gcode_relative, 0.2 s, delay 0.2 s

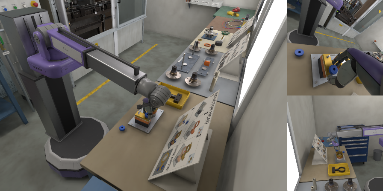R 726 -37 956, 4 0 -100, -73 68 -3, 37, tips 15 21 122, 24 74 123, 6 74 123, -8 31 78, -19 32 70. Camera 1012 -617 1594, -37 69 -62, 86 50 4

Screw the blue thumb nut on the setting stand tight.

G91 G1 X0.4 Y-0.2 Z-0.1 A-0.1 B0.1 C-1.2 S16.0
M100 (thumb) 0.1 3.5 0.0
M100 (index) 0.0 -3.8 -0.4
M100 (middle) 0.0 -5.5 0.0
